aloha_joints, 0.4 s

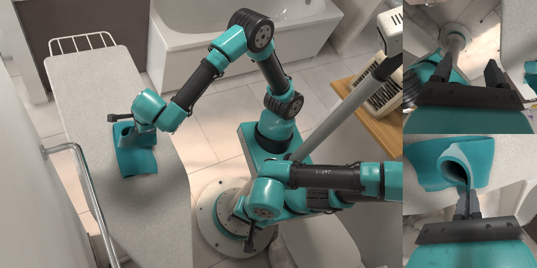R joints -23 37 98 -39 63 34, 642 -129 1037, 7 -26 -96, 18 -94 27, 5. L joints -15 1 134 -24 54 84, 386 268 1075, 0 0 -100, 80 -61 0, 66. Camera 737 456 1939, -28 -48 -83, -96 22 19
[-0.265, 0.012, 2.331, -0.422, 0.934, 1.460, 0.70, -0.394, 0.642, 1.706, -0.681, 1.095, 0.600, 0.05]

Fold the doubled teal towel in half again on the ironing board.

[-0.266, 0.012, 2.331, -0.423, 0.935, 1.462, 0.70, -0.218, 0.587, 1.616, -0.482, 1.059, 0.251, 0.00]
